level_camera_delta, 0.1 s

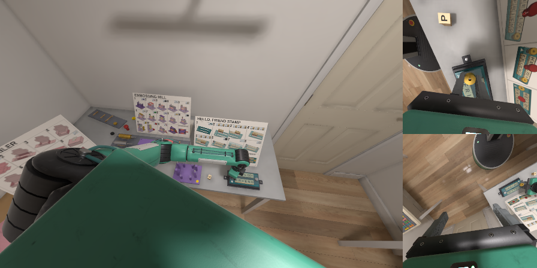R 528 332 36, 0 100 0, -88 0 48, 110. L 183 769 299, -1 100 0, 55 0 83, 25. Base. Head 29 52. Camera 826, 0 78 62, 100 0 0

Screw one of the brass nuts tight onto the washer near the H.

R500500500 L500499501500552500475 B500500500
